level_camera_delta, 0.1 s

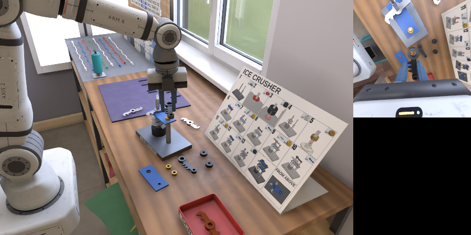R -27 422 713, 1 100 0, 99 -1 10, 22. Camera 643, 0 54 84, 100 0 0

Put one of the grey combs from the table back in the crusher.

R490492534500482501478
